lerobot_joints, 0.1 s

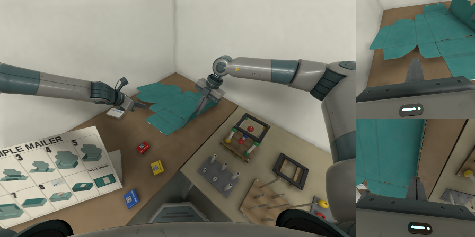R joints 89 38 -96 99 -78 71 -78, 596 -122 121, -10 30 -95, -70 -70 -15, 2. L joints 107 46 -132 115 -129 25 -127, 657 173 115, 48 -43 -77, -67 -75 0, 0. Torso joints 757. Base. Head -2 50. Camera 133 -2 628, 64 -2 -77, -4 -100 0
{"right_j1.pos": 88.8, "right_j2.pos": 38.0, "right_j3.pos": -96.5, "right_j4.pos": 99.0, "right_j5.pos": -77.8, "right_j6.pos": 70.6, "right_j7.pos": -78.2, "right_grip.pos": 2, "left_j1.pos": 107.0, "left_j2.pos": 45.6, "left_j3.pos": -132.3, "left_j4.pos": 114.9, "left_j5.pos": -129.3, "left_j6.pos": 25.1, "left_j7.pos": -126.5, "left_grip.pos": 0, "t1.pos": 757.5, "forward.pos": 0.0, "left.pos": 0.0, "turn_left.pos": 0.0, "pan.pos": -2.0, "tilt.pos": 50.0}

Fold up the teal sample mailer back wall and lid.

{"right_j1.pos": 88.7, "right_j2.pos": 37.9, "right_j3.pos": -96.4, "right_j4.pos": 98.7, "right_j5.pos": -77.3, "right_j6.pos": 70.8, "right_j7.pos": -78.5, "right_grip.pos": 0, "left_j1.pos": 106.1, "left_j2.pos": 45.1, "left_j3.pos": -131.7, "left_j4.pos": 114.1, "left_j5.pos": -129.5, "left_j6.pos": 25.1, "left_j7.pos": -126.5, "left_grip.pos": 0, "t1.pos": 757.1, "forward.pos": -0.1, "left.pos": 0.0, "turn_left.pos": 0.0, "pan.pos": -2.0, "tilt.pos": 49.9}
